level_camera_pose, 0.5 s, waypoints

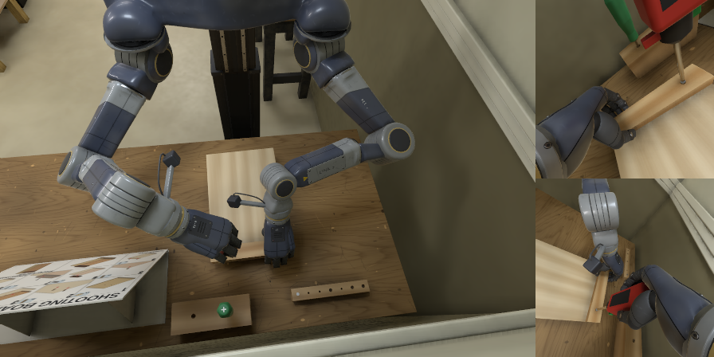R -95 598 162, -2 100 2, 98 2 -18, 35, tips 7 20 123, 20 69 125, 4 71 125, -13 73 122, -28 65 110. L 24 763 180, -4 100 8, -9 -8 99, 33, tips 15 -22 124, 23 -70 125, 4 -70 125, -12 -70 121, -28 -66 109. Base. Camera 819, 2 89 46, 100 -2 0
R476650291498600502598502482035t500500500i500500500m500500500r500500500l500500500 L506691295496600508491492599033t500500500i500500500m500500500r500500500l500500500 B500500500

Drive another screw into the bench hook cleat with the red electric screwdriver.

R476653291498600504598503481020t512546481i500475491m500484494r500492499 L506691295496600508491492599018t503456481i498527490m500514496r500506498l499500500
